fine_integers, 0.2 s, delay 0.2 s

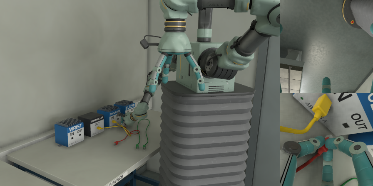R 327 -564 27, 39 -75 -53, -65 -63 42, 6, tips 0 -11 147, 5 3 143, -12 10 147. L 299 413 484, 0 0 -100, 0 -100 0, 142, tips 0 82 147, 71 -41 147, -71 -41 147. Base. Camera 537 1131 627, -19 -96 -22, -98 19 1
32712,-56411,2727,21732,-6414,8678,572,0,-1112,14673,512,310,14343,-1157,1026,14716,29891,41266,48432,31404,11,-31,14210,0,8201,14657,7111,-4103,14652,-7110,-4103,14653,0,0,0

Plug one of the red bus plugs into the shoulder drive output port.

29289,-57270,4145,22839,-3770,9933,0,0,330,13934,-548,-318,13634,641,-375,13574,29834,41237,48449,31405,11,-11,14210,0,8201,14657,7111,-4103,14652,-7111,-4103,14652,7,-6,2
